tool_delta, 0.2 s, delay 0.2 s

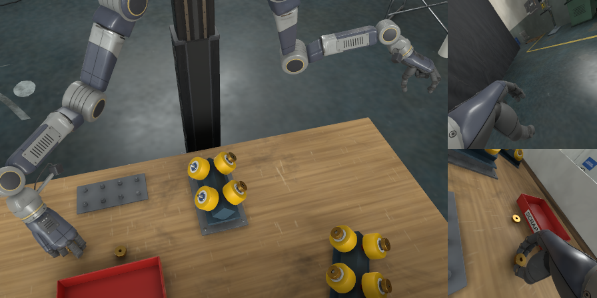R -390 854 401, 0 100 0, 81 0 -58, 22, tips 15 28 124, 24 64 125, 6 66 125, -10 40 59, -21 40 53. L 665 789 946, 20 97 -14, -94 23 26, 62, tips 15 -8 124, 24 -85 125, 6 -85 125, -10 -40 67, -21 -39 59. Base. Camera 870, 0 76 65, 100 0 0

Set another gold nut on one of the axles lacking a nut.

R499500490500500500485t501514496i499492498m500493497r500502497l500501499 L500500500500500500501t500500500i500501500m500500500r500500500l500500500
